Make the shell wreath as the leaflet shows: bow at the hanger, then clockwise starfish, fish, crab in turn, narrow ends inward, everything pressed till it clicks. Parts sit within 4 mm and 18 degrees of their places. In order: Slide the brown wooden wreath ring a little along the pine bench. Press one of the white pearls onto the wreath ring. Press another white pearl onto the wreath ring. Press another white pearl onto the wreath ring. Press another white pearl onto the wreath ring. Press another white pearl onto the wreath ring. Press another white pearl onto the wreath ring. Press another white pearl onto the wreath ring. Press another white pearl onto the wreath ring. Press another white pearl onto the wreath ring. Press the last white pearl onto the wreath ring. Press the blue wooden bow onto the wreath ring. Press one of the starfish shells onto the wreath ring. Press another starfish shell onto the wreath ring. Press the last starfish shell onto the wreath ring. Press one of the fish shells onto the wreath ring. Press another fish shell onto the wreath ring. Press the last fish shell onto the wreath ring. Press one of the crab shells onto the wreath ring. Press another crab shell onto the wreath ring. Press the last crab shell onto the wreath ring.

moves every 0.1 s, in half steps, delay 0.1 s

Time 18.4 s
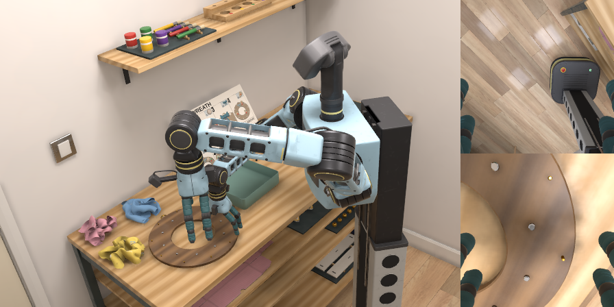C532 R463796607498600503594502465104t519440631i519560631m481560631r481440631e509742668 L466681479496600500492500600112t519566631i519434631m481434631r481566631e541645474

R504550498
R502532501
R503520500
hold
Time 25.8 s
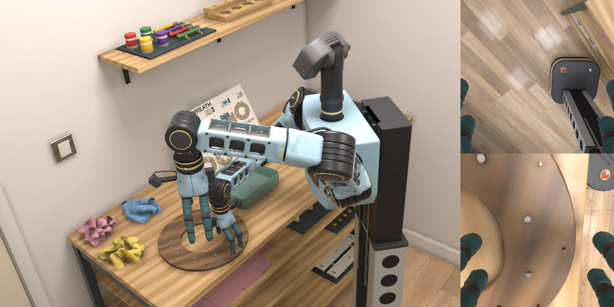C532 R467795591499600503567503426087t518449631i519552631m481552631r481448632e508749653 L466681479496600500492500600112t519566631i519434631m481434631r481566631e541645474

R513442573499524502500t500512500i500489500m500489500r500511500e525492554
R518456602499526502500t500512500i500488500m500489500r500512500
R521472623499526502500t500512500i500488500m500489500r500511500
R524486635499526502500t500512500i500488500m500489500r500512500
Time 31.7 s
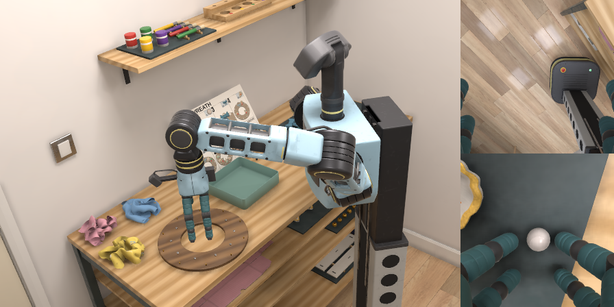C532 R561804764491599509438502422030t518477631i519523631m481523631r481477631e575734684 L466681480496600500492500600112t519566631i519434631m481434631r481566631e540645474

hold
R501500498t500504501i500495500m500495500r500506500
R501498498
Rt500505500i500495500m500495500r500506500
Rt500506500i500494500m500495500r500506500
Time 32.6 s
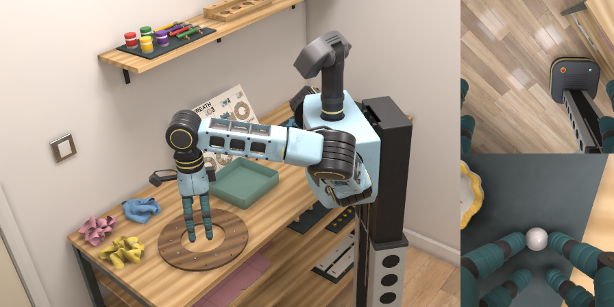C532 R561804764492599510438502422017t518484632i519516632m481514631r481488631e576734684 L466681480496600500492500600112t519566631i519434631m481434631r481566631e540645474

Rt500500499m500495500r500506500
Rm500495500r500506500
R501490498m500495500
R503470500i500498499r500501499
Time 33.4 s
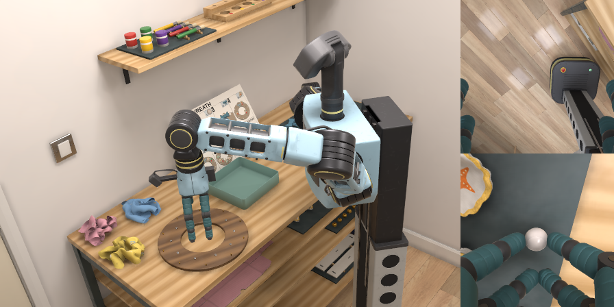C532 R560793762491599510440503420016t518483631i519515631m481508631r481494631e581732681 L466681480496600500492500600112t519566631i519434631m481434631r481566631e540645474

R428438423500482500500
R414460412499480502500
R408480404497480500500
R406492400497480500500
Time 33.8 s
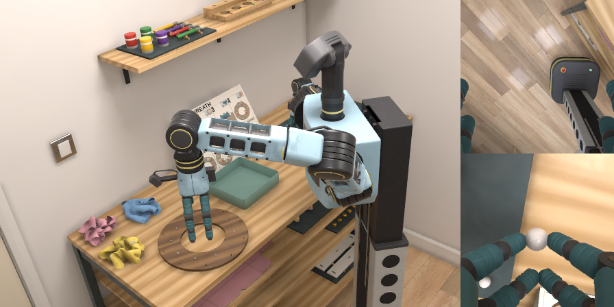C532 R546785749491599510449504414016t518484631i519516631m481508631r481494631e586735675 L466681479496600500492500600112t519566631i519434631m481434631r481566631e540645474

R407496399497480500500
R407496399497480503500e496528473
R408496397497480503500
R408498394497480503500
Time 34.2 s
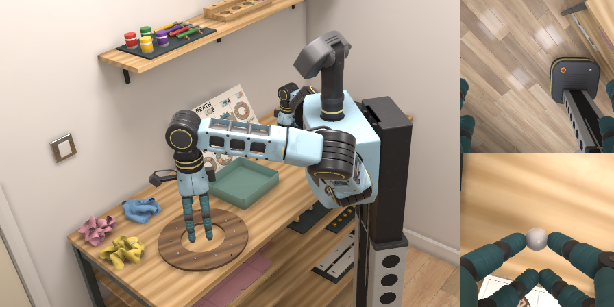C532 R531784732490599509459504409016t518484631i519516631m481508631r481494631e587739670 L466681480496600500492500600112t519566631i519434631m481434631r481566631e540645474

R409500393497480500500
R412500392497480500500
R411500394497480500500
R413498395499480502500
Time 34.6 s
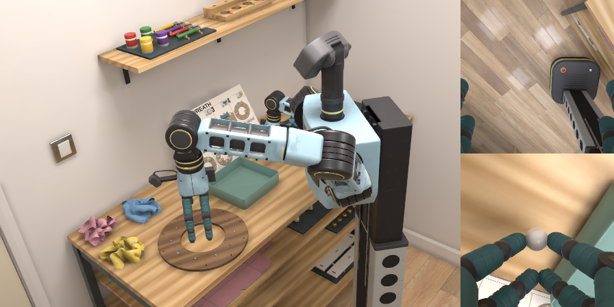C532 R517784716489599508468504405016t518484631i519516631m481508631r481494631e585741669 L466681479496600500492500600112t519566631i519434631m481434631r481566631e540645474

R414498394499480502500
R414498391499480502500
R416500388496480502500
R418500389496480502500e445522514
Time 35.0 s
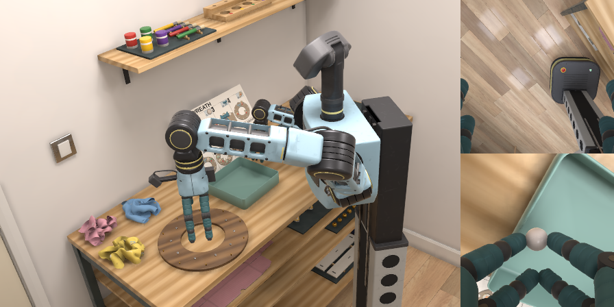C532 R500784696489599506480504402016t518484631i519516631m481508631r481494631e578744671 L466681479496600500492500600112t519566631i519434631m481434631r481566631e540645474

R420500389499480502500
R420498389499480502500
R420496389499480502500
R420496389499480502500
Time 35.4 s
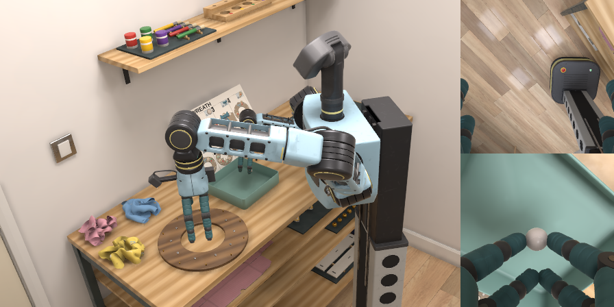C532 R488784680488599505490503401016t518484631i519515631m481508631r481494631e570747673 L466681479496600500492500600112t519566631i519434631m481434631r481566631e540645474

R422498390499482502500e405522505
R423498388499480502500e401522494
R424498391499480502500e399522485
R423498391497480500500e397520475
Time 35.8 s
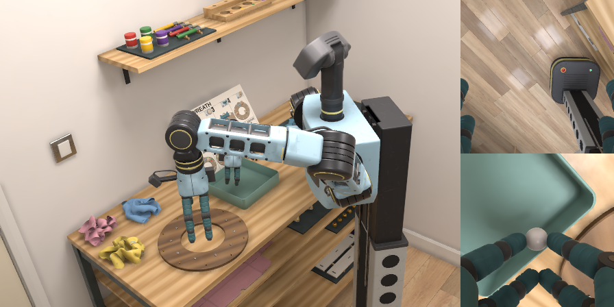C532 R473784659488599503503504400016t518484631i519515631m481508631r481494631e550751674 L466681479496600500492500600112t519566631i519434631m481434631r481566631e540645474

R425500390497480500500
R426500385497480503500
R428500382497480503500
R430500383499480502500
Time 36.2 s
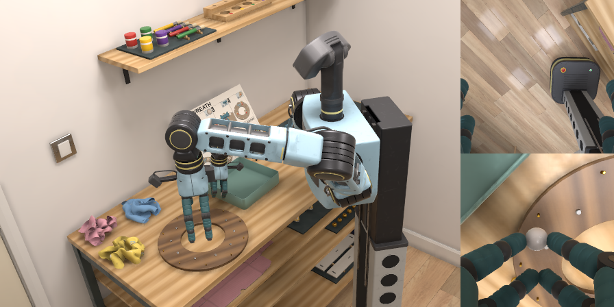C532 R461784642488599502512503401015t518484631i519515631m481508631r481494631e537753670 L466681479496600500492500600112t519566631i519434631m481434631r481566631e540645474

R431498382499480502500
R430496381499480502500e409500421
R428496379499480502500
R430496381499480502500
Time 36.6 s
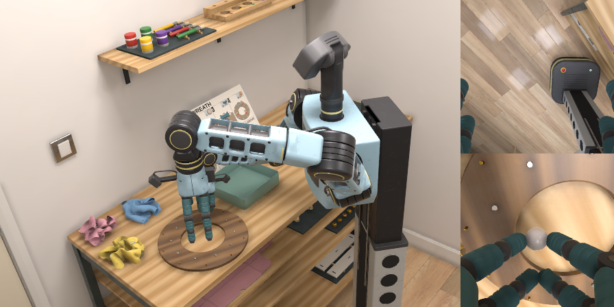C532 R449785622488599500523503403015t518484631i519515631m481508631r481494631e521754659 L466681479496600500492500600112t519566631i519434631m481434631r481566631e541645474

R431496382499480502500
R434498382499480504500
R435500380499480504500
R438504380497480503500
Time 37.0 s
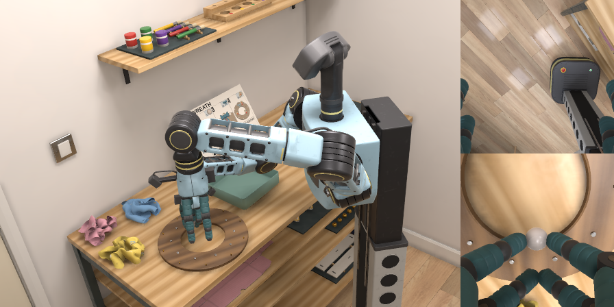C532 R436785599488599498536503407015t518484631i519515631m481508631r481494631e504749640 L466681479496600500492500600112t519566631i519434631m481434631r481566631e541645474

R441514382499480502500
R444530388499482502500
R455546409500482503500
R470556439499484504500
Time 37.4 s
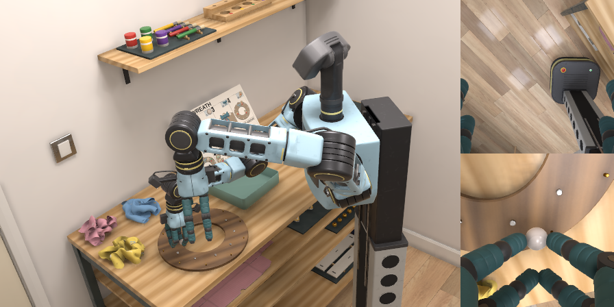C532 R426790580489599497546502411015t518484631i519515631m481508631r481494631e495739624 L466681479496600500492500600112t519566631i519434631m481434631r481566631e541645474

R484550469499488504500
R494534488
R500518497
hold
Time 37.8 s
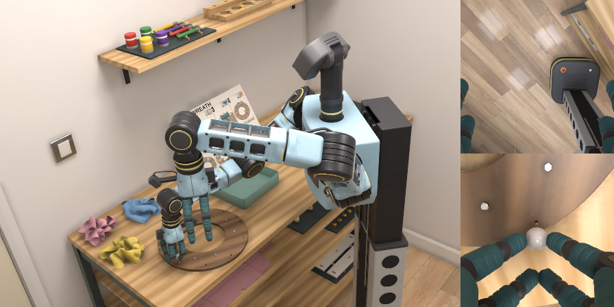C532 R423796576488599496550503414015t518484631i519515631m481508631r481494631e494737619 L466681479496600500492500600112t519566631i519434631m481434631r481566631e541645474

hold
hold
hold
hold
hold
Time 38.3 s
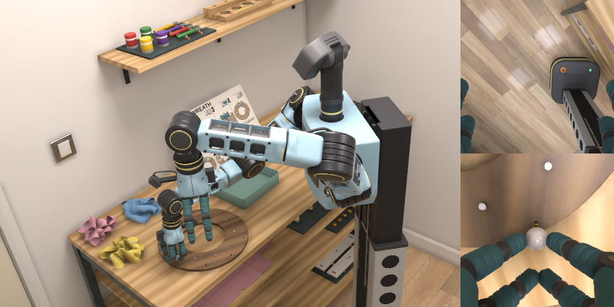C532 R423797575488599496550503414015t518484631i519515631m481508631r481494631e494737619 L466681479496600500492500600112t519566631i519434631m481434631r481566631e541645474

hold
R502498504
R503496505
hold
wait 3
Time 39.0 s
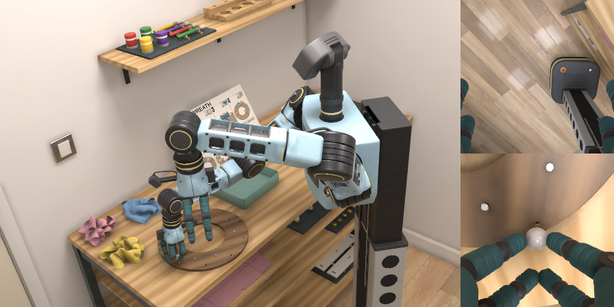C532 R423797576488599496550503414015t518484631i519515631m481508631r481494631e494737620 L466681479496600500492500600112t519566631i519434631m481434631r481566631e541645474

R503500503
R504504501
R504508501
R504510501
R503512503
R502512504
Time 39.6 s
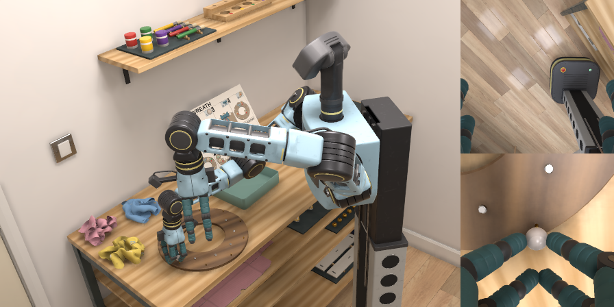C532 R424798576488599496550503414015t518484631i519515631m481508631r481494631e495737619 L466681479496600500492500600112t519566631i519434631m481434631r481566631e541645474

R502514504
R502514504
R503514503
R503512503
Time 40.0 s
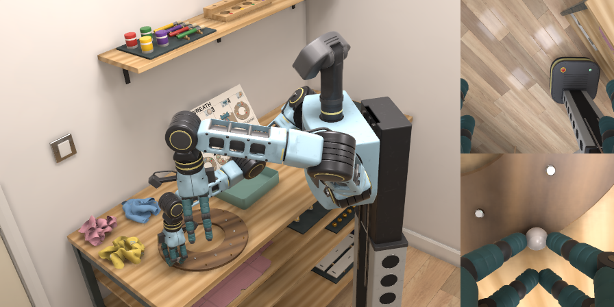C532 R424801576488599496550503414015t518484631i519515631m481508631r481494631e495737619 L466681479496600500492500600112t519566631i519434631m481434631r481566631e541645474

R503512503
R503514503
R503512503
R503510503
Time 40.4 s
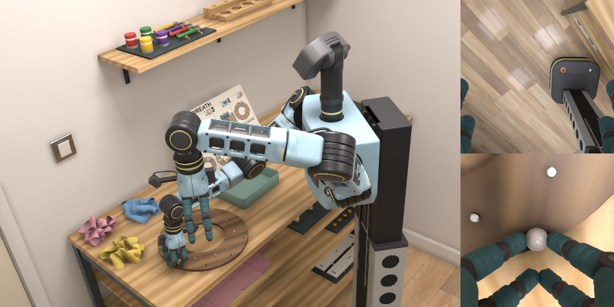C532 R424803576488599496550503414015t518484631i519515631m481508631r481494631e495737618 L466681479496600500492500600112t519566631i519434631m481434631r481566631e541645474

hold
hold
R500500503
hold
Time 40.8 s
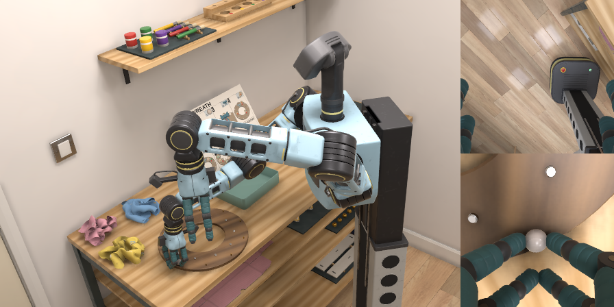C532 R424803576488599496550503414015t518484631i519515631m481508631r481494631e495737618 L466681479496600500492500600112t519566631i519434631m481434631r481566631e541645474

hold
R503500503
hold
hold
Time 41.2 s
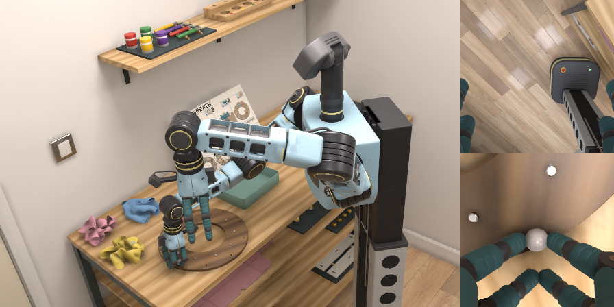C532 R424803576488599496550503414015t518484631i519515631m481508631r481494631e495737618 L466681479496600500492500600112t519566631i519434631m481434631r481566631e541645474

R503498503t500501500i500498500m500499500r500502500
R506494502t500501500i500499500m500499500r500501500
R506474502t500498500i500502500m500502500r500498500
R506452508t500496500i500504500m500504500r500496500
R510428526500506500500t500492500i500508500m500512500r500488500
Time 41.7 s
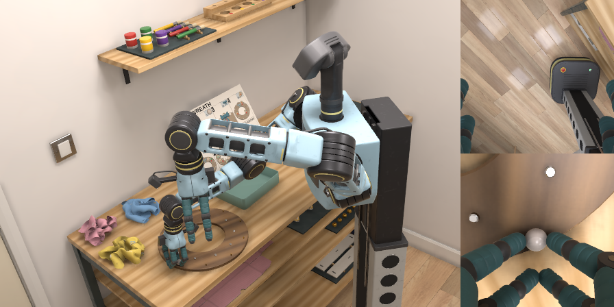C532 R424802576488599496550503414016t518483631i519515631m481509631r481494631e495738619 L466681479496600500492500600112t519566631i519434631m481434631r481566631e541645474

R518420551500510500500t500495500m500513500r500484500
R527428581500516500500
R534446607498520499500m500506500
R541466624500522497500
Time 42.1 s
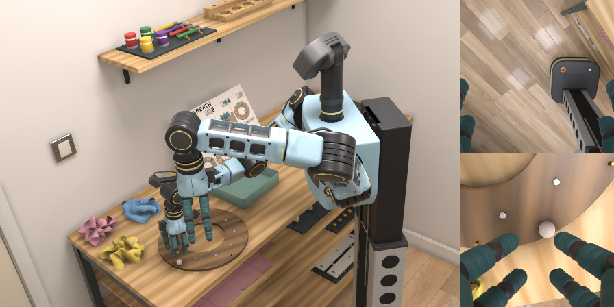C532 R427788584487599497545503411030t518477631i519523631m481521631r481479631e498744631 L466681479496600500492500600112t519566631i519434631m481434631r481566631e541645474

R545482632501522498500
R548492632501522498500
R549500630501522498500
R550502631501522498500
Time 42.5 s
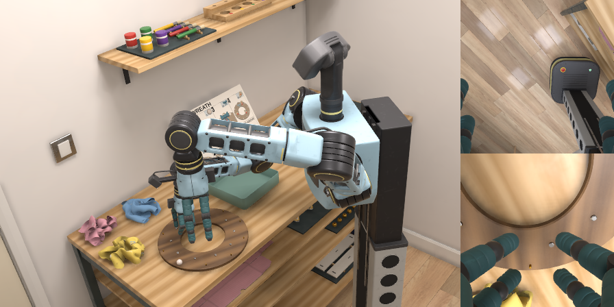C532 R433785603486599498534502406030t518477631i519523631m481523631r481477631e504748643 L466681479496600500492500600112t519566631i519434631m481434631r481566631e541645474

R555502632501522498500
R558500632501524498500e572512577
R562500630501524498500e576508572
R564498627501524498500e578502569
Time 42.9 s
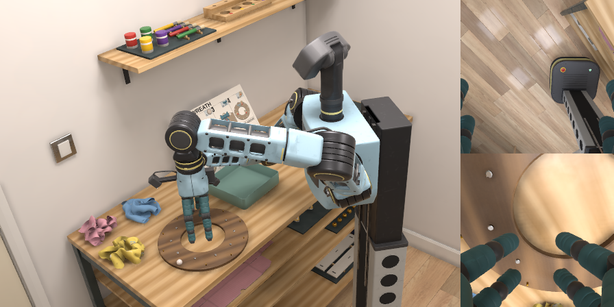C532 R442785625486599499522502402030t518477631i519523631m481523631r481477631e516752658 L466681479496600500492500600112t519566631i519434631m481434631r481566631e541645474

R568498625501522498500e581496569
R572498623501522498500e585490564
R574498622501522498500e590486558
R579498618501522498500e595482549
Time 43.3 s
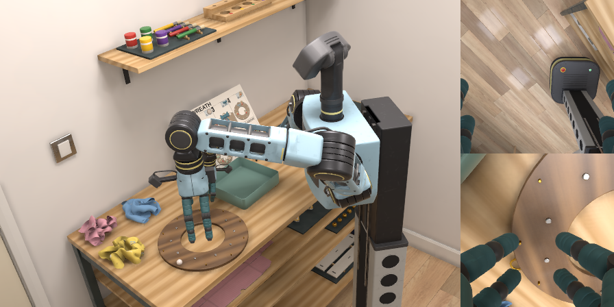C532 R455785649486599501507502400030t518477631i519523631m481523631r481477631e534751673 L466681479496600500492500600112t519566631i519434631m481434631r481566631e540645474

R581500615501522498500e596482540
R584502612501522498500e598482528
R587502609501524498500e597482517
R589502609501524498500e596484506
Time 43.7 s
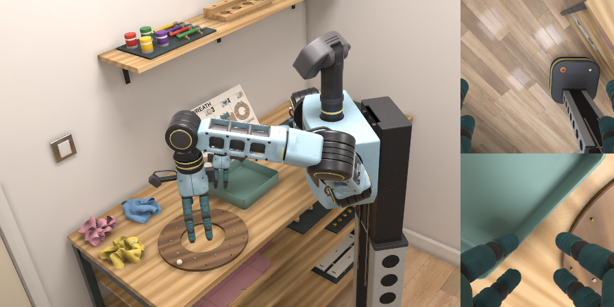C532 R469785668487599502495502400030t518477631i519523631m481523631r481477631e551748678 L466681479496600500492500600112t519566631i519434631m481434631r481566631e540645474

R593500607501524498500e593484496
R596498607501522498500e590484488
R597498605501522498500e584484483
R601500601503524500500
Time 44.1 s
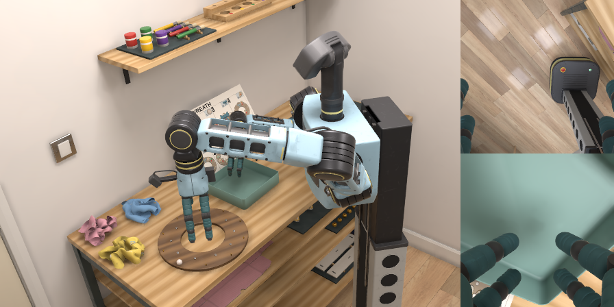C532 R484785686487599503481501402030t518477631i519523631m481523631r481477631e567746676 L466681479496600500492500600112t519566631i519434631m481434631r481566631e540645474

R604500597504524498500
R608500593503524497500
R612498591501522498500
R613500587501522498500
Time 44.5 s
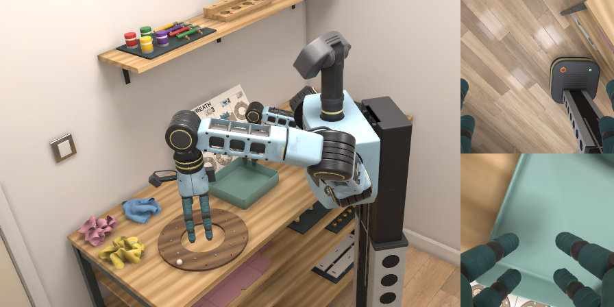C532 R501785702488599506469502405030t518477631i519523631m481523631r481477631e580743672 L466681479496600500492500600112t519566631i519434631m481434631r481566631e540645474

R614502585501524498500
R616502582501524498500
R619502579501524498500
R623500574501524498500e538486469
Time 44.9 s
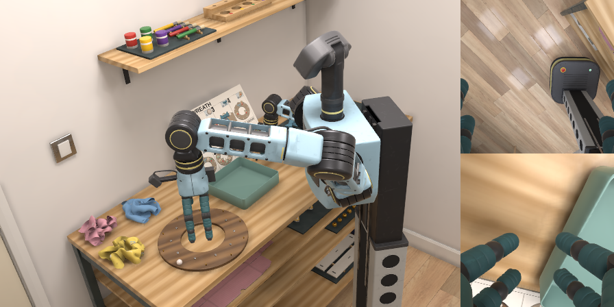C532 R520785716489599507456501410030t518477631i519523631m481523631r481477631e588740667 L466681479496600500492500600112t519566631i519434631m481434631r481566631e540645474

R624500570503524500500
R625500568503522500500
R625500565501522498500e518496478
R626500561501522498500e508504481
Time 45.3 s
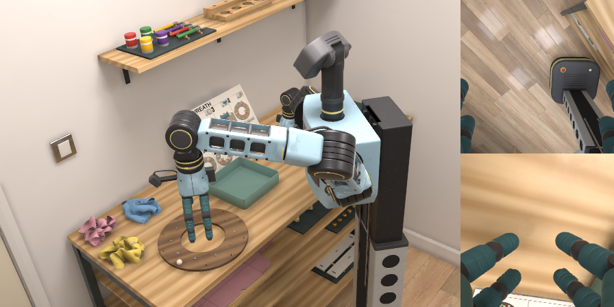C532 R541785728490599509445502416030t518477631i519523631m481523631r481477631e593737663 L466681479496600500492500600112t519566631i519434631m481434631r481566631e540645474

R625500555501524498500e507504485
R628500552501524498500
R627498550501524498500
R629498548501522498500e506488505
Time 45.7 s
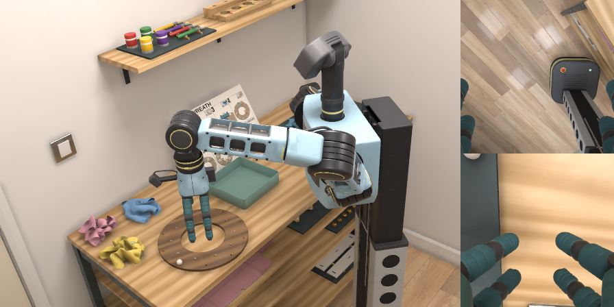C532 R562785738491599510434502425030t518477631i519523631m481523631r481477631e595737661 L466681479496600500492500600112t519566631i519434631m481434631r481566631e540645474

R630500546501522498500e497496510
R631504545501522498500e497492516
R626508541501522498500e501484521
R591506528501516498500
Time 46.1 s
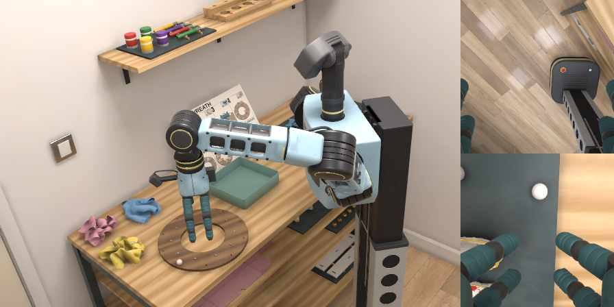C532 R584785745492599511425501433030t518477631i519523631m481523631r481477631e595735664 L466681479496600500492500600112t519566631i519434631m481434631r481566631e540645474

hold
hold
R503500500
R501500498
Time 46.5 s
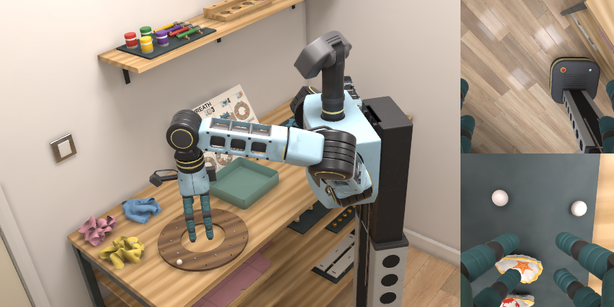C532 R593786748493599511422502437030t518477631i519523631m481523631r481477631e595734665 L467681480496600500492500600112t519566631i519434631m481434631r481566631e540645474

hold
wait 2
R500500497
hold
hold
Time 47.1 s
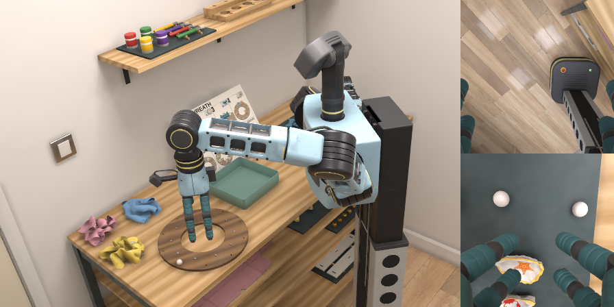C532 R593786748494599512422502438030t518477631i519523631m481523631r481477631e595734665 L466681480496600500492500600112t519566631i519434631m481434631r481566631e540645474

hold
hold
R538512510500508500500
R572526520500514500500
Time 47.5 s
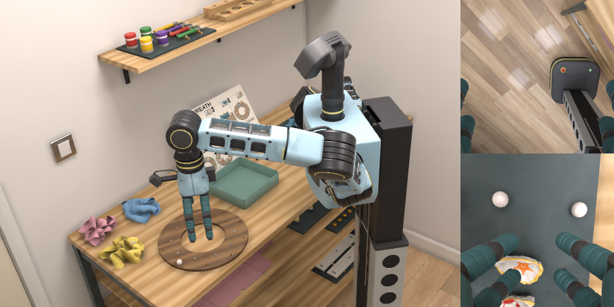C532 R593786748494599512422502438030t518477631i519523631m481523631r481477631e595734665 L466681480496600500492500600112t519566631i519434631m481434631r481566631e540645474

R582542523500518500500
R564548516501516498500
R536536509
R516520503
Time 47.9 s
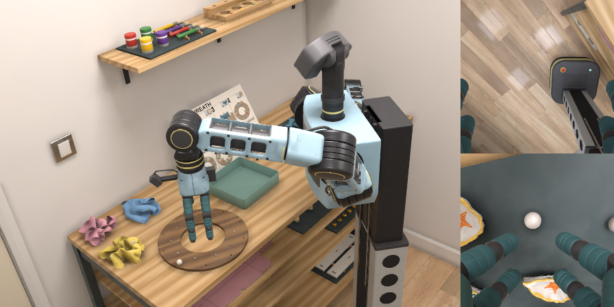C532 R605793751494599512416502445030t518477631i519523631m481523631r481477631e594732669 L467681480496600500492500600112t519566631i519434631m481434631r481566631e540645474

R504506501501502498500
hold
hold
hold
R495522503
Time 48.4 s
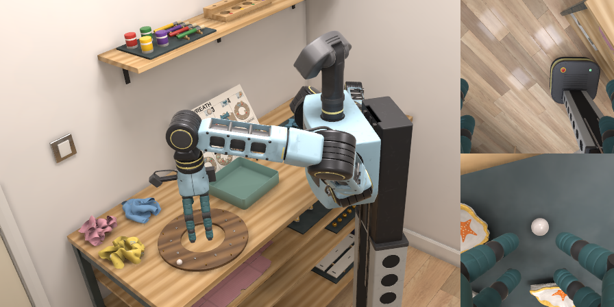C532 R606795751495599512416503446030t518477631i519523631m481523631r481477631e593732670 L466681480496600500492500600112t519566631i519434631m481434631r481566631e540645474

R489542507
R489550507498500499500
R495542503
R499530502
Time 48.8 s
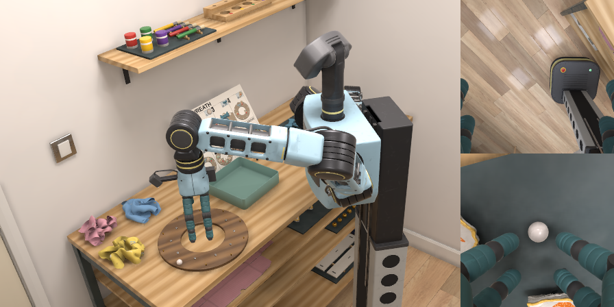C532 R604802753495599512416502446030t518477631i519523631m481523631r481477631e590733672 L466681480496600500492500600112t519566631i519434631m481434631r481566631e540645474

R501518498500500500500
R501508498
hold
R500500500
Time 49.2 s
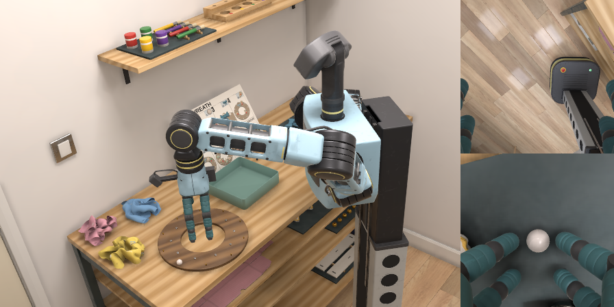C532 R605804753495599512416502446030t518477631i519523631m481523631r481477631e589733673 L466681480496600500492500600112t519566631i519434631m481434631r481566631e540645474

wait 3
Rt500505500i500495500m500495500r500505500
hold
Ri500495500m500495500r500505500
Rt500505500i500495500m500495500r500505500
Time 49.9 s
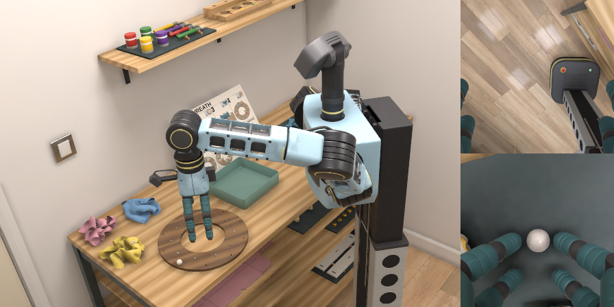C532 R604804753495599512416502446022t518481631i519520631m481519631r481481631e589733673 L466681480496600500492500600112t519566631i519434631m481434631r481566631e540645474

R500498500t500505500i500495500m500495500r500505500
Ri500495500m500495500r500505500
Rt500499500i500499500m500495500r500505500
Rt500499500m500495500r500505500
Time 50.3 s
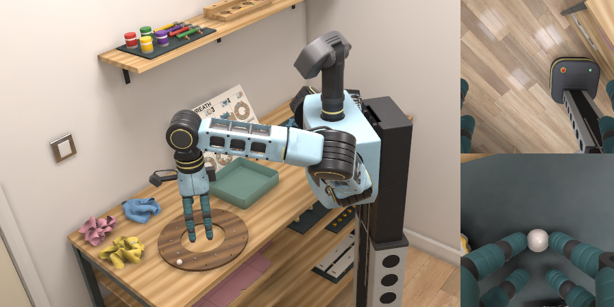C532 R604804753495599512416502446016t518485631i519517632m481514631r481486631e589733673 L466681480496600500492500600112t519566631i519434631m481434631r481566631e540645474

Ri500500499m500495500r500505500
Rm500495500r500505500
Rm500495500r500505500
Rm500495500r500505500
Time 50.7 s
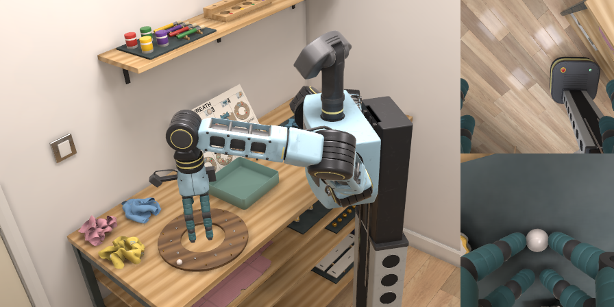C532 R604804753495599512416502446018t518483631i519517631m481509631r481491631e589733673 L466681480496600500492500600112t519566631i519434631m481434631r481566631e540645474

Rt500503499i500496499m500498499r500502499
Rr500502498
Rt500503499m500498498
Rr500502499
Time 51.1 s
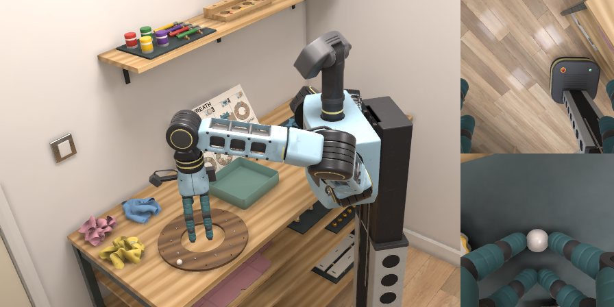C532 R604804753495599512416502446016t518484631i519516631m481507631r481493631e589733673 L466681480496600500492500600112t519566631i519434631m481434631r481566631e540645474

R501496498
R501480498i500496499
R501458498
R490434497
R472420493
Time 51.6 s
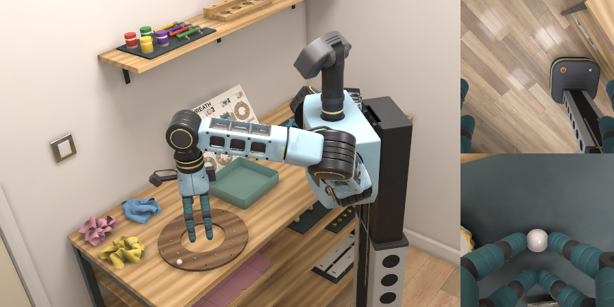C532 R605801753496599512416503446016t518484631i519516631m481507630r481493631e590733673 L466681480496600500492500600112t519566631i519434631m481434631r481566631e540645474

R439420484
R407430475e509518466
R382448468
R370466464
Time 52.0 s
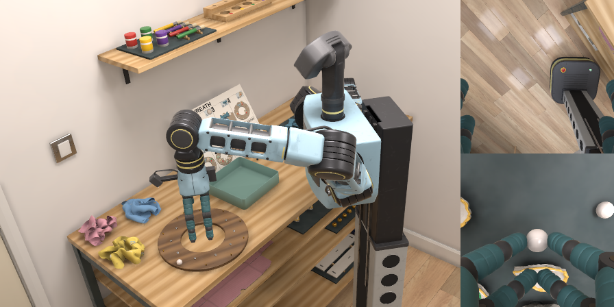C532 R594787750496599512416503446015t518484631i519516631m481507630r481493631e594734666 L467681479496600500492500600112t519566631i519434631m481434631r481566631e540645474

R364482458
R359492455
R363498450
R367502448
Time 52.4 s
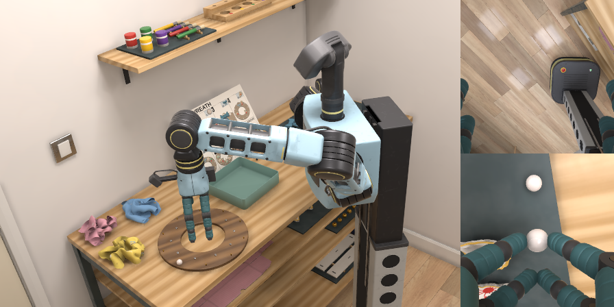C532 R571784743497599512416504446015t518484631i519516631m481507630r481493631e591740663 L466681480496600500492500600112t519566631i519434631m481434631r481566631e540645474

R369504445
R368504444497502503500e463536495
R370502441
R371500436
